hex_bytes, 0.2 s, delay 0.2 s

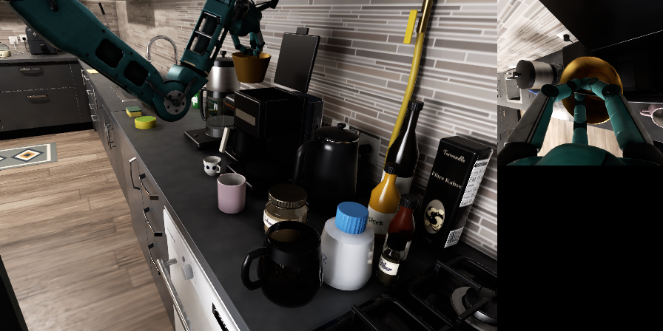R 17 95 1019, 26 74 62, -15 66 -73, 0, tips 0 -6 153, 7 4 154, -6 3 153. Camera 1407, 1 42 91, 100 -3 0

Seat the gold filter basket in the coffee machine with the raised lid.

8F387D85E7DD840847FFF800800800800800800800800800
